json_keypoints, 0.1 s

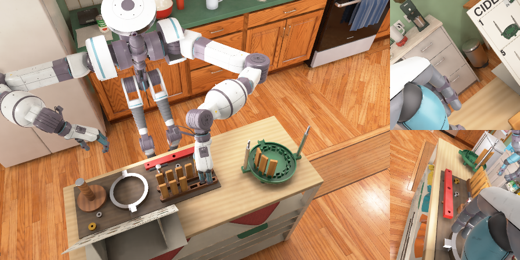R 490 -336 204, 0 0 -100, 35 94 0, 60, tips 21 18 153, 30 98 155, 6 98 154. L 811 69 193, 1 0 -100, -99 15 -1, 26, tips 21 -35 153, 30 -81 154, 6 -81 155. Base. Camera 1389 -124 1252, -60 18 -78, 36 93 -6
{"right": {"points": [490.3, -335.9, 323.6, 475.9, -373.7, 203.8, 504.2, -299.0, 203.5], "thumb": [21.3, 17.9, 153.1], "index": [29.7, 98.1, 154.7], "middle": [5.9, 98.4, 154.2]}, "left": {"points": [809.7, 69.2, 313.4, 787.8, 72.8, 193.3, 833.4, 65.8, 193.6], "thumb": [21.2, -34.5, 153.3], "index": [29.9, -81.2, 154.4], "middle": [5.6, -80.9, 154.9]}, "base": [0.0, 0.0, 0.000]}

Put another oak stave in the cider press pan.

{"right": {"points": [489.9, -336.2, 324.2, 475.7, -373.8, 204.3, 504.0, -299.1, 204.1], "thumb": [21.5, 17.8, 153.1], "index": [29.7, 97.7, 154.7], "middle": [5.9, 98.6, 154.3]}, "left": {"points": [782.0, 10.8, 307.4, 758.4, 12.0, 187.5, 804.3, 9.4, 187.3], "thumb": [21.4, -34.3, 153.2]}, "base": [0.1, -0.1, 0.000]}
